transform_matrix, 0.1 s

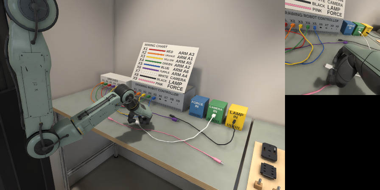R 282 380 14, -28 25 -93, 77 64 -6, 13, tips 22 34 128, 23 79 130, 8 53 89, -14 48 79. Base. Camera 514 -430 493, -24 90 -36, 96 27 4
matrix: -0.577 0.768 -0.277 0.282 0.728 0.638 0.253 0.380 0.371 -0.055 -0.927 0.014; gripper: 0.013; thumb: 0.022 0.034 0.128; index: 0.023 0.079 0.130; middle: 0.008 0.053 0.089; ring: -0.014 0.048 0.079
base: 0.000 0.000 0.000

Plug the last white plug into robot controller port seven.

matrix: -0.577 0.768 -0.277 0.277 0.726 0.638 0.256 0.385 0.374 -0.054 -0.926 0.002; gripper: 0.014; thumb: 0.022 0.033 0.129; index: 0.023 0.079 0.131; middle: 0.008 0.053 0.090; ring: -0.014 0.048 0.080
base: 0.000 0.000 -0.001
